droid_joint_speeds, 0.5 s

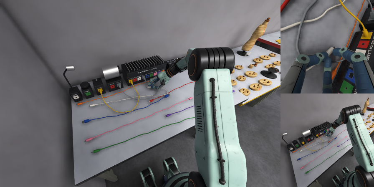R joints 27 41 79 -127 -67 107, 568 -115 20, 26 62 -74, 89 14 43, 10, tips 0 -6 145, 20 11 147, -8 5 147. Torso joints 165. Base. Camera 53 181 593, 62 -24 -75, -37 -93 0

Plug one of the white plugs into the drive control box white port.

[-0.03, -0.01, -0.07, -0.11, -0.07, 0.12, 0.91, 0.000, -0.008, 0.005, 0.000, 0.000, 0.000, 0.000, 0.000, 0.000, 0.000, 0.000, 0.000, 0.000]
